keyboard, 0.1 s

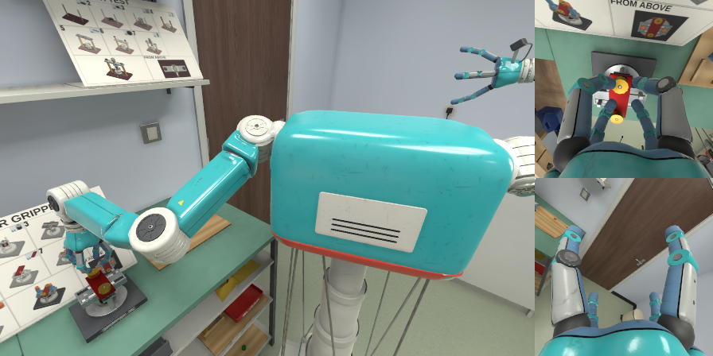R 574 48 781, -79 14 59, 61 8 79, 126, tips 0 -73 123, 72 0 123, 0 72 123, -72 0 123. L -490 524 504, -6 100 -1, -21 0 98, 36, tips 0 25 123, 24 0 122, 0 -24 123, -25 0 122. Base. Camera 668, 0 45 89, 100 -1 0

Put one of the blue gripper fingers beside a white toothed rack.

L> d9 r3 w21 q1 j6 z9
